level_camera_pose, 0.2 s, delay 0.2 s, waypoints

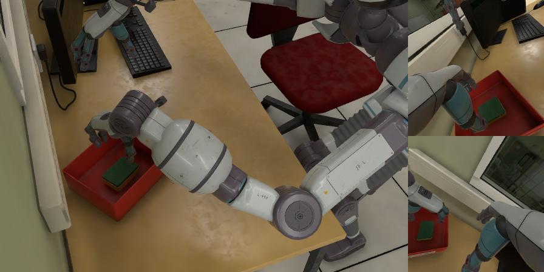R -259 799 1000, 0 100 0, -94 0 -35, 119, tips 21 -14 152, 30 130 154, 6 130 155. L -236 959 808, 0 100 0, 81 0 -59, 85, tips 21 -6 153, 30 -110 155, 6 -111 155. Camera 1105, 1 75 66, 100 -1 0
R435700500500600500406500465119t500500500i500500500m500500500 L441740452500600500581500441085t500500500i500500500m500500500

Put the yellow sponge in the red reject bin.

L446726449500600500581500442085t500501500
